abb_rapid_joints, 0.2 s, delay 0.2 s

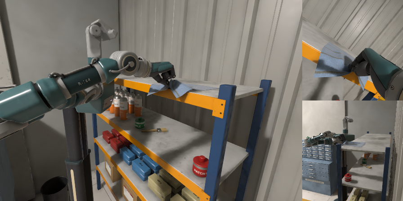R joints 140 92 -112 131 111 -33 -3, 438 -167 1416, 47 47 -75, 54 52 66, 0, tips 6 48 121, 18 42 122, 6 45 63, -10 43 56, -22 42 51. Torso joints 873. Camera 427 -751 1490, -9 97 -24, 99 10 3
MoveAbsJ [139.8,92.2,-112.5,131.3,110.6,-33.1,-2.8], vmax, fine, tool0;
g_MoveTo 0.0;
Set_thumb [5.8,48.1,121.2];
Set_index [18.4,42.0,122.3];
Set_middle [6.5,45.2,62.6];
Set_ring [-10.0,43.1,55.8];
Set_little [-21.8,41.9,51.1];
Set_torso [873.3];

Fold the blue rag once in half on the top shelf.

MoveAbsJ [144.5,81.0,-110.1,123.8,114.1,-50.7,2.6], vmax, fine, tool0;
Set_thumb [18.4,75.6,108.9];
Set_index [22.9,19.7,108.5];
Set_middle [6.5,44.5,63.2];
Set_ring [-10.4,42.9,55.8];
Set_little [-21.2,41.0,51.3];
